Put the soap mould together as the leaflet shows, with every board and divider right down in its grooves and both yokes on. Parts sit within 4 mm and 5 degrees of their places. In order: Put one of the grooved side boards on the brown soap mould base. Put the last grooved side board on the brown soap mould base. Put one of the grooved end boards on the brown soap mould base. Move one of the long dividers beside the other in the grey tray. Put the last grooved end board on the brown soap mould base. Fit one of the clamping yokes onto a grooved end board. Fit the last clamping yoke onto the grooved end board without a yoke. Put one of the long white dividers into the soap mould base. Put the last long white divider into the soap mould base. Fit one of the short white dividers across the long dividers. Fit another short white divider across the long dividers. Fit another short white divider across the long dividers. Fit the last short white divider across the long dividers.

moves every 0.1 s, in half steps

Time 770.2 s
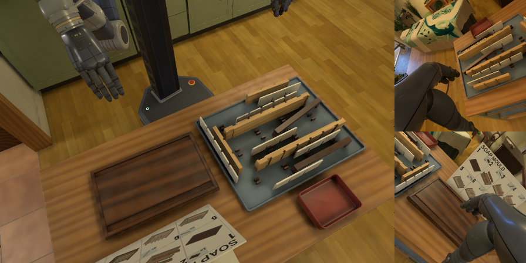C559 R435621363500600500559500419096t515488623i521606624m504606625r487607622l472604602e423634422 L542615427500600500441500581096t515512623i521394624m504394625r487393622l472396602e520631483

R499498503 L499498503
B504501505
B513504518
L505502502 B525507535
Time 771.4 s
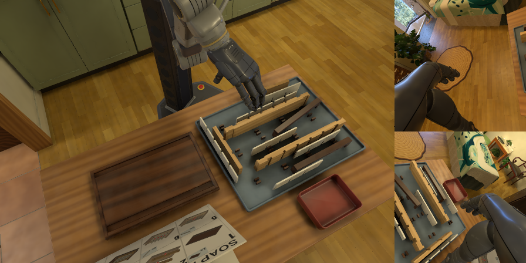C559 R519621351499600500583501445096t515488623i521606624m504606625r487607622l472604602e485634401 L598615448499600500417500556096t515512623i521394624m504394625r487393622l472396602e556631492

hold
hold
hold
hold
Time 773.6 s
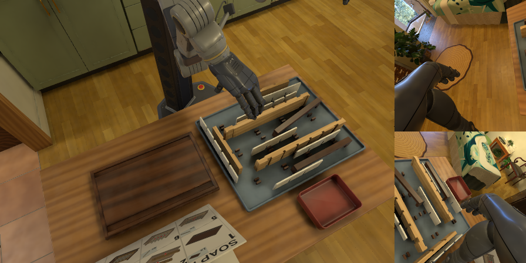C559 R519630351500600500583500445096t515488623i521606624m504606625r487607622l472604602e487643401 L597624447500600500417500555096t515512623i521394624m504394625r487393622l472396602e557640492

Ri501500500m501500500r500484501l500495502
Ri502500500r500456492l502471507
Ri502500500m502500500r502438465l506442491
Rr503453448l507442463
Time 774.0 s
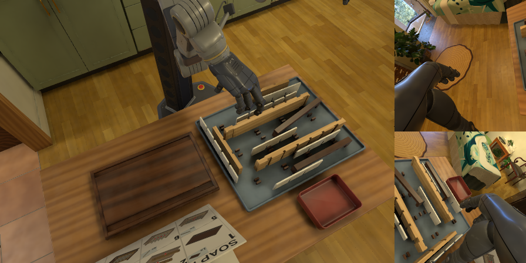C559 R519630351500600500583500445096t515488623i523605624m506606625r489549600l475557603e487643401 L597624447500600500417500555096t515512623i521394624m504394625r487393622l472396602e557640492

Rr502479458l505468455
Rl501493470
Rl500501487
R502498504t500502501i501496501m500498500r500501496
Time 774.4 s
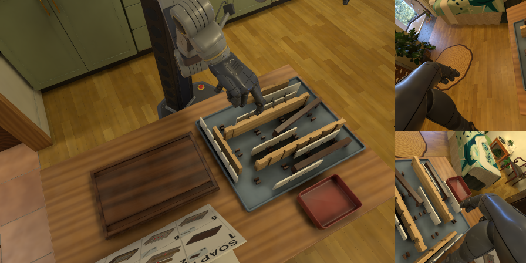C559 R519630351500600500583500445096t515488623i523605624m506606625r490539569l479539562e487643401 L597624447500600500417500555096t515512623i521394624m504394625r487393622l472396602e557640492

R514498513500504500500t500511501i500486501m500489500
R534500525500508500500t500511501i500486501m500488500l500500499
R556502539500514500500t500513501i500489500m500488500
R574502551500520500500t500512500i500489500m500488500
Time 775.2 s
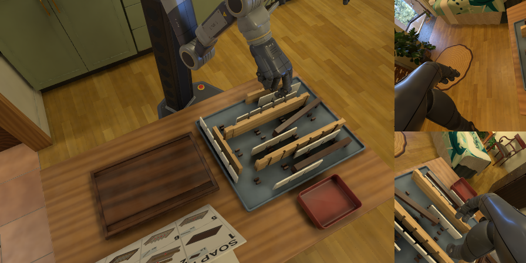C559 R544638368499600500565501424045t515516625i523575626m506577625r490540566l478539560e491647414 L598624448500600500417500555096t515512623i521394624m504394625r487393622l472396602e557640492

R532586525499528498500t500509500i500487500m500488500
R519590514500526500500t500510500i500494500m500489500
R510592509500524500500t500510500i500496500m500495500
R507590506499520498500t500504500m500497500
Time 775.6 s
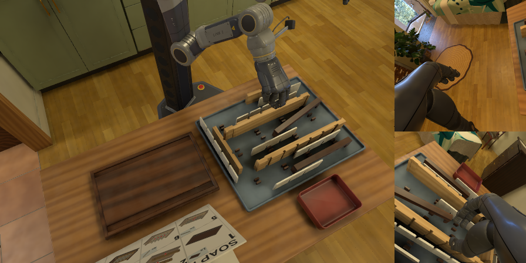C559 R548659371500600500549500413023t515527625i523565626m506565625r490540566l478539560e483653425 L597624448500600500417500555096t515512623i521394624m504394625r487393622l472396602e557640492

R504572505499514498500i500498500
R501548502500510500500t500506498i500495499m500495499r500500499l501500499 L499498503
R501524502t500502500i500499500m500499500
Ri500501500
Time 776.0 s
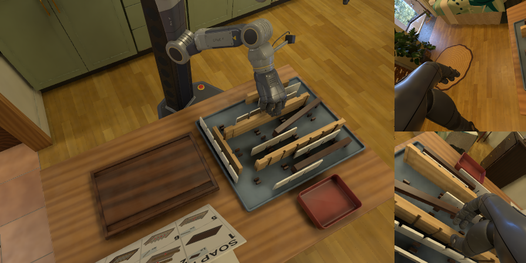C559 R549668371500600500543500410017t515530624i523562625m506562625r490540566l479539559e478654429 L597624448500600500417500555096t515512623i521394624m504394625r487393622l472396602e557640492

hold
hold
Rl500500501
hold
R496498502
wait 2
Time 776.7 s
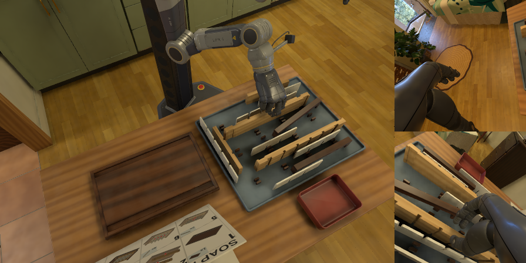C559 R549668371500600500543500410020t515529625i524564626m506563625r490540566l479539560e478654429 L597624448500600500417500555096t515512623i521394624m504394625r487393622l472396602e557640492

R499498503
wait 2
R501506502
R503516501
R501518502
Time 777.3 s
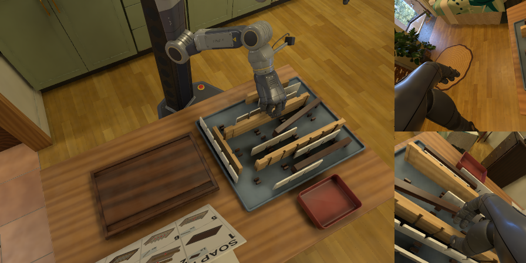C559 R549670371500600500543500410020t515529625i524564626m506564625r490540566l479539560e478654429 L597624448500600500417500555096t515512623i521394624m504394625r487393622l472396602e557640492

R499514503
R501512502
R499514503
R499516503
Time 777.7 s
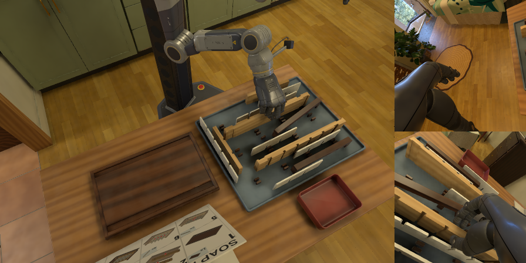C559 R550673371500600500543500410020t515529625i524564626m506564625r490540566l479539560e476654430 L597624448500600500417500555096t515512623i521394624m504394625r487393622l472396602e557640492

R497514503
R497508503
R498502501
hold
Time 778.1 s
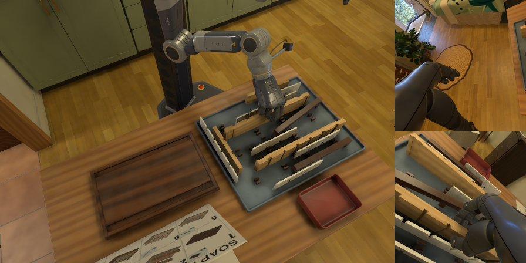C559 R549675371500600500543500410020t515529625i524564626m506564625r490540566l479539560e475655431 L597624448500600500417500555096t515512623i521394624m504394625r487393622l472396602e557640492

hold
Rt500503500i500497500m500497500
Rt500506500i500494500m500495500
Rt500506500m500495500
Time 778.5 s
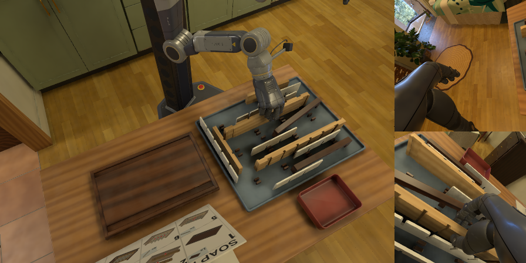C559 R549675371500600500543500410014t515532625i524561626m506561626r490540566l479539560e475655431 L597624448500600500417500555096t515512623i521394624m504394625r487393622l472396602e557640492

Rt500503500i500494500m500499500
Rt500507497i499496498m500497498l500500499
Rt501515495i499493497m500493497r500500497l500500498
Rt502522492i498491496m500490496l501500497
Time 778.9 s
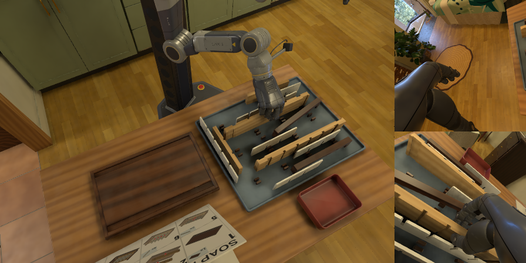C559 R549675371500600500543500410012t515533624i524560625m506560625r490540564l479539558e475655431 L597624448500600500417500555096t515512623i521394624m504394625r487393622l472396602e557640492

Rr500500497
Ri498490497m499490496r500500497l501501497
hold
Rr500500497l500500498
Rr500501497l500500498
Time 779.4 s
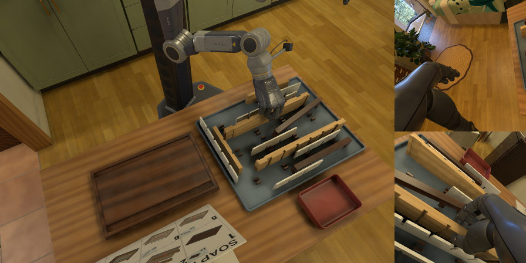C559 R549675371500600500543500410011t515534624i523559626m506560626r490540560l479540555e475655431 L597624448500600500417500555096t515512623i521394624m504394625r487393622l472396602e557640492

R498480501
R496458502i499490496r500501498l500501498
R496442502
R496434502r500501498l500501498
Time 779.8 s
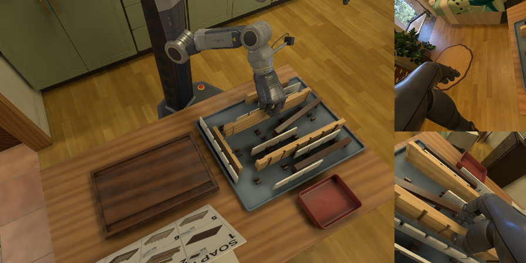C559 R549668371500600500543500410011t515534624i524559625m506559626r490541558l478540553e478654429 L597624448500600500417500555096t515512623i521394624m504394625r487393622l472396602e557640492

R491432495
R483436485
R463452468m500490495r499501499l500501499
R439468448497502499500
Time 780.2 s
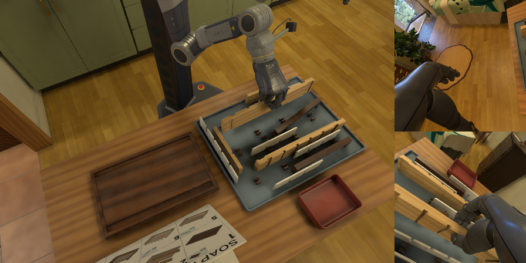C559 R545655367500600500543500410011t515534624i524559625m506559626r490542556l478541551e483652425 L598624448500600500417500555096t515512623i521394624m504394625r487393622l472396602e557640492

R423484437
R418492435
R418498435
R421498436
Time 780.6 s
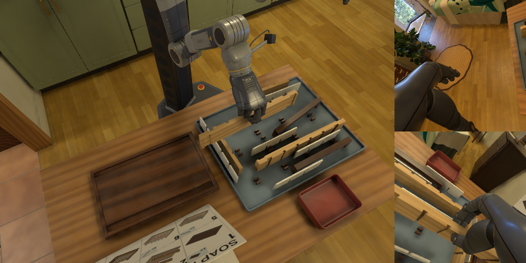C559 R528653353501600499543499410011t515534624i524559625m507559625r490542556l478542551e480653423 L597624448500600500417500555096t515512623i521394624m504394625r487393622l472396602e557640492

R423498435
R423496437500502500500
R423496437
R423498435498502501500t503521492r500501500
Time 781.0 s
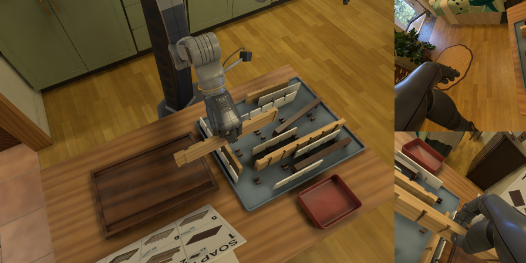C559 R511653338501600500542500409011t515534624i524559625m507559625r490542556l478542551e480651417 L597624448500600500417500555096t515512623i521394624m504394625r487393622l472396602e557640492

R421498436
R418496439
R417496437
R416496435
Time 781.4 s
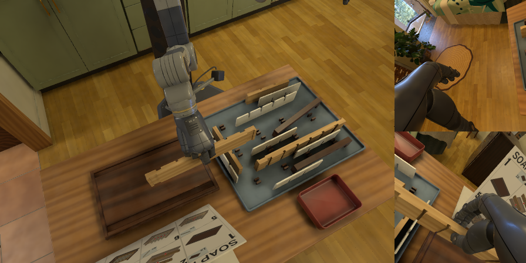C559 R493653323500600499542499409011t516534624i524559625m507559625r490543556l478542551e479648407 L597624447500600500417500555096t515512623i521394624m504394625r487393622l472396602e557640492

R418494435497502499500
R422492438
R422498438
R426508438
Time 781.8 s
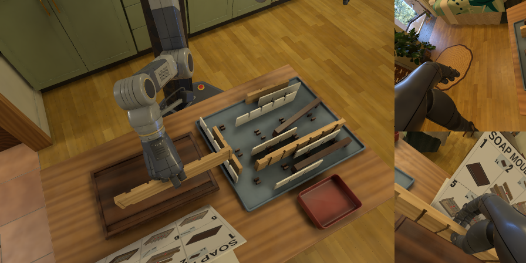C559 R475653308501600499541499409011t516534624i524559625m507559625r490543556l478542551e475642395 L597624447500600500417500555096t515512623i521394624m504394625r487393622l472396602e557640492

R437530448498502501500
R452552459
R473556477
R491544493
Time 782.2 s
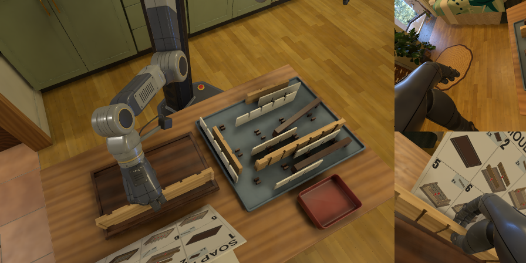C559 R465663298501600499540498409011t516534624i524559625m507559625r490543556l478542551e471639390 L597624447500600500417500555096t515512623i521394624m504394625r487393622l472396602e557640492

R501524502
R502506504
hold
hold
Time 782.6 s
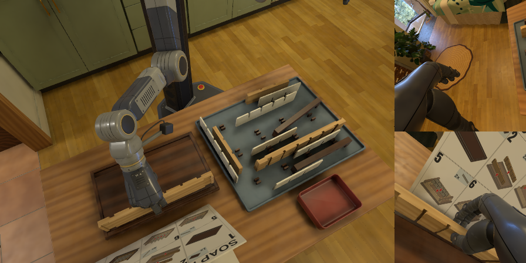C559 R465667298501600498540498408011t516534624i524559625m507559625r490543556l478542551e471640392 L597624448500600500417500555096t515512623i521394624m504394625r487393622l472396602e557640492

hold
hold
Rt504520492
hold
R502496504
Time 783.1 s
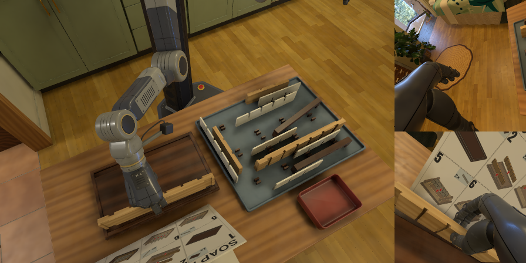C559 R465667298501600498540498408011t517534624i524560625m507559625r490543556l478542551e471640392 L597624447500600500417500555096t515512623i521394624m504394625r487393622l472396602e557640492

hold
R500496504
hold
R499498503500498500500
R497504503499494503500t502520493
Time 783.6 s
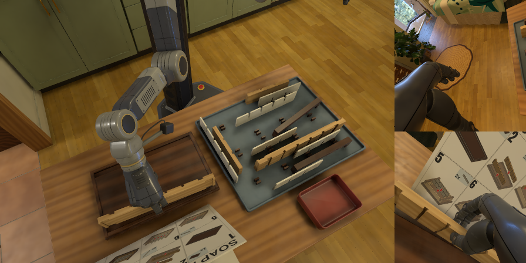C559 R465667298501600498541498409011t517534624i524560625m507559625r490543556l478542551e471640392 L597624447500600500417500555096t515512623i521394624m504394625r487393622l472396602e557640492

R497508503499492503500
R499506503498494501500
hold
hold
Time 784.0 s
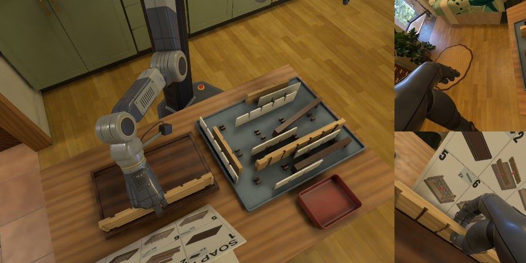C559 R464669298500600497545498411011t517534624i524560625m507559625r490543556l478542551e471640392 L597624447500600500417500555096t515512623i521394624m504394625r487393622l472396602e557640492

hold
hold
R499498503
R499502503
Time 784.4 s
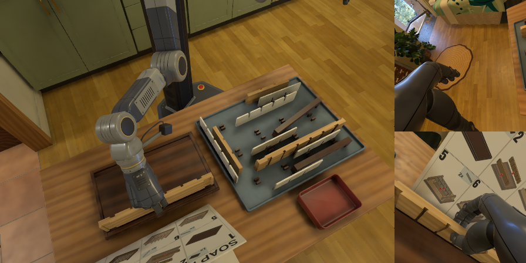C559 R464669298500600497545498410011t517534624i524560625m507559625r490543556l478542551e471640392 L597624447500600500417500555096t515512623i521394624m504394625r487393622l472396602e557640492

R499504503
R499506503
R499508503
R499508503
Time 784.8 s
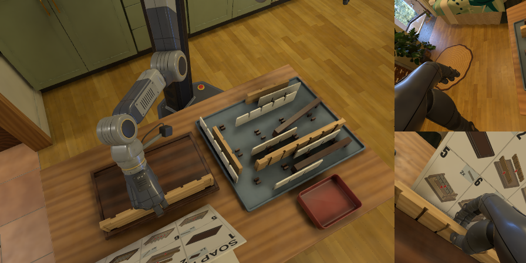C559 R464671298500600497545498410011t517534624i524560625m507559625r490543556l478542551e471640392 L597624447500600500417500555096t515512623i521394624m504394625r487393622l472396602e557640492

R499508503
R499506503501500502500t501520493
hold
hold
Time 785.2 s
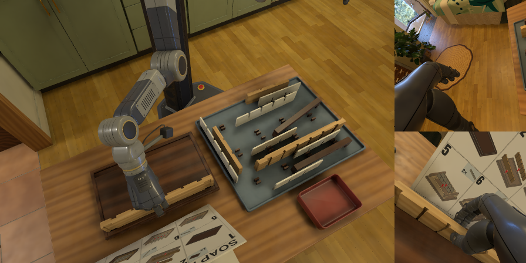C559 R464672298499600498544498410011t517534624i524560625m507559625r490543556l478542551e471640392 L597624448500600500417500555096t515512623i521394624m504394625r487393622l472396602e557640492

hold
R499498503500500500500
hold
hold
R499498503
R499496503
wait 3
R499498503t500516495i498492498m499493497
Rt500506498i499497499m500497499
Rt500499500i500501500m500501500
Rt500498500i500502500m500502500
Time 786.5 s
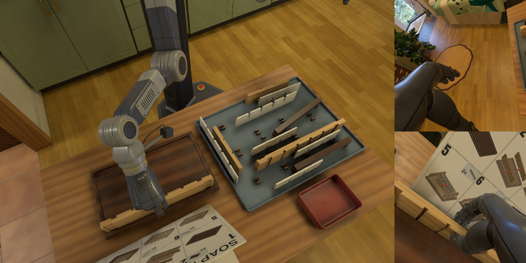C559 R464672298499600498544498410013t516533624i524561626m507560626r490543556l478542551e471640392 L597624448500600500417500555096t515512623i521394624m504394625r487393622l472396602e557640492

Rt500497500i500503500m500503500
Rt500496500i500504500m500504500
Rt499495500i500505500m500505500r500499502l500499501
Rt499497500r500498506l501498505
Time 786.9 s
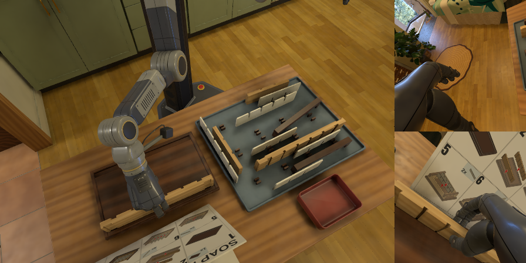C559 R464672298499600498544498410022t516528624i524565626m507564625r490543556l478542551e471640392 L597624447500600500417500555096t515512623i521394624m504394625r487393622l472396602e557640492

Rr500499504l501498504
Rr500497504l501498504
Rr500498504l501499504
hold
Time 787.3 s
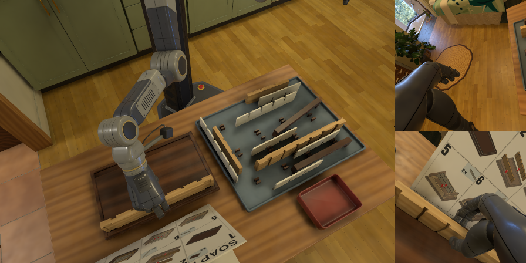C559 R464672298499600498544498410025t516527624i524567626m507566625r490540562l479539556e471640392 L597624447500600500417500555096t515512623i521394624m504394625r487393622l472396602e557640492

Rl500501503
Rr500500502l500500501
Rr500501502l500500501
R499496503
R499482503
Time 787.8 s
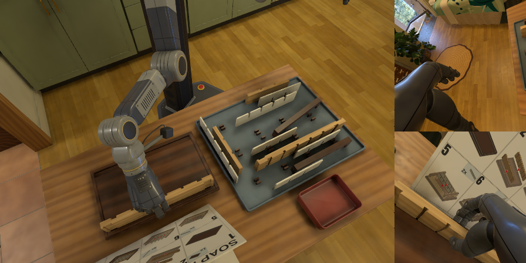C559 R464672298499600498544498410025t516527624i524567626m507566625r490540566l479539559e471640392 L597624447500600500417500555096t515512623i521394624m504394625r487393622l472396602e557640492

R501464502
R514448507
R533440516
R558452530
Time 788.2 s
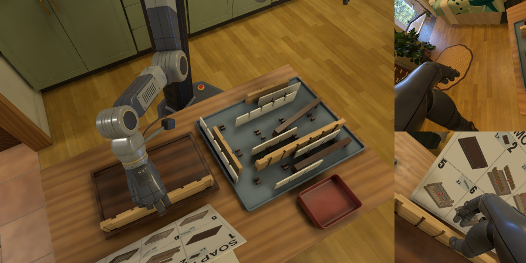C559 R468662299499600497544498410025t515527624i524567626m507566625r490540566l479539559e472639391 L597624447500600500417500555096t515512623i521394624m504394625r487393622l472396602e557640492

R582474539502500499500
R595490545
R597496546
R592500544
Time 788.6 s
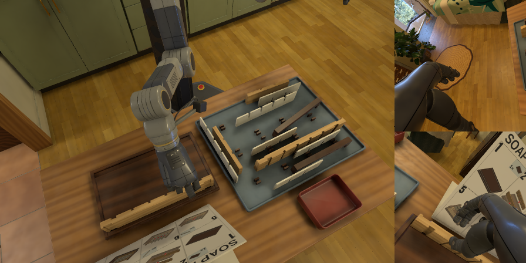C559 R488659308499600498544499410025t515527624i524567626m507566625r490540566l479539559e478644399 L597624448500600500417500555096t515512623i521394624m504394625r487393622l472396602e557640492

R590500543
R591498542
R594496543502500499500
R594496543
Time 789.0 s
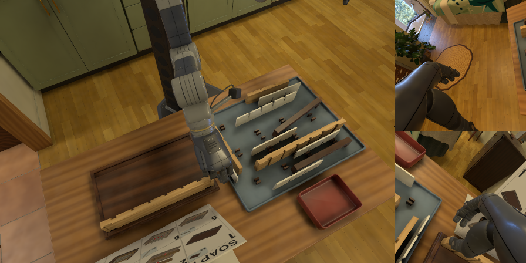C559 R508659317499600498544499410025t515527624i524567626m507566625r490540566l479539559e483646405 L597624447500600500417500555096t515512623i521394624m504394625r487393622l472396602e557640492

R591498542
R591498542
R592496544
R593496546
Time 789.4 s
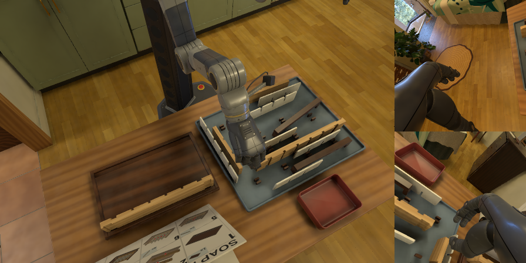C559 R529659326499600499544499410025t515527624i524567626m507566625r490540566l479539559e488647409 L597624447500600500417500555096t515512623i521394624m504394625r487393622l472396602e557640492

R595496545502500499500
R595498545
R595500545
R595502545
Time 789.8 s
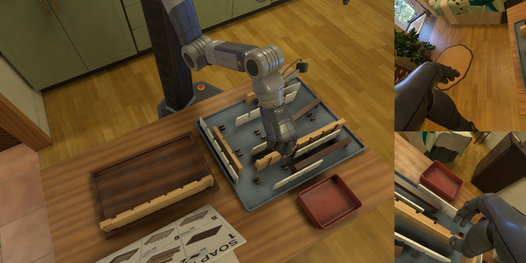C559 R550659335499600500544500410025t515527624i524567626m507566625r490540566l479539559e494645411 L597624448500600500417500555096t515512623i521394624m504394625r487393622l472396602e557640492

R594506543
R585518538
R572532533
R543536521501500497500
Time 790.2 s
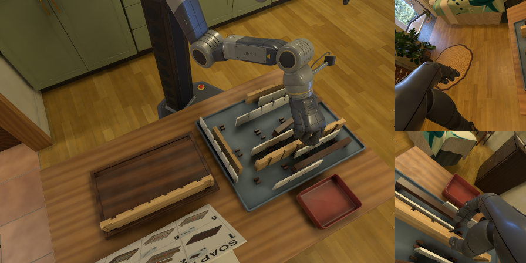C559 R569663343499600500544500410025t515527624i524567626m507566625r490540566l479539559e501642412 L597624448500600500417500555096t515512623i521394624m504394625r487393622l472396602e557640492

R519534509
R503522503
hold
hold
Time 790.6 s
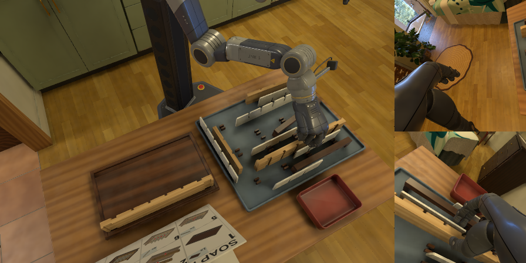C559 R572668344500600500544500410025t515527624i524567626m507566625r490540566l479539559e501642413 L597624448500600500417500555096t515512623i521394624m504394625r487393622l472396602e557640492

hold
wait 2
R496500500
hold
hold
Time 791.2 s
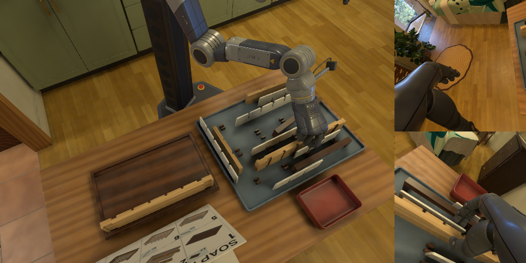C559 R571668344500600500544500410025t515527624i524567626m507566625r490540566l479539559e501643413 L597624448500600500417500555096t515512623i521394624m504394625r487393622l472396602e557640492

hold
R477492492
R455486480498498501500
R436488466
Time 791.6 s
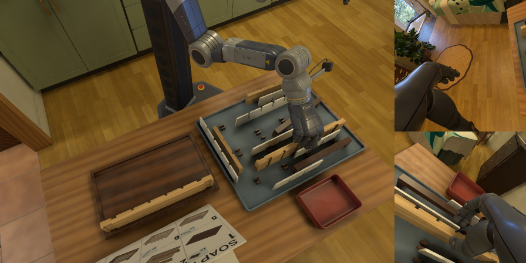C559 R567667342500600500544500410025t515527624i524567626m507566625r490540566l479539559e499644412 L598624448500600500417500555096t515512623i521394624m504394625r487393622l472396602e557640492

R430496462500498500500
R448518474
R474536489500498500500
R491540499
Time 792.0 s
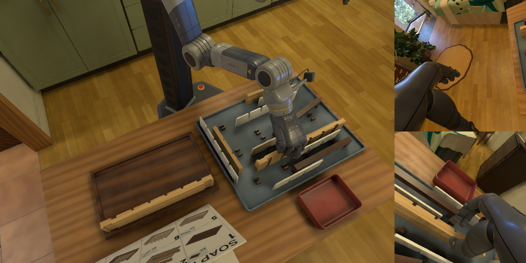C559 R556671336500600500546500411025t515527624i524567626m507566625r490540566l479539559e493646413 L597624448500600500417500555096t515512623i521394624m504394625r487393622l472396602e557640492

R496532502
R497518503
hold
hold
